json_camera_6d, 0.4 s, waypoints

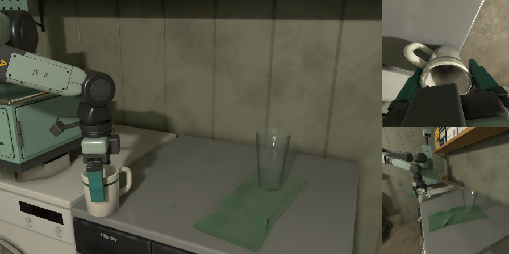R -201 130 811, 0 95 31, 8 31 -95, 94. Camera 440, 0 -95 -31
{"arm": {"position": [-0.201, 0.130, 0.811], "rotation": [0.997, -0.029, 0.077, 0.082, 0.311, -0.947], "gripper": 0.094}}

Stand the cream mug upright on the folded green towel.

{"arm": {"position": [-0.201, 0.137, 0.814], "rotation": [0.997, -0.031, 0.069, 0.075, 0.308, -0.948], "gripper": 0.054}}
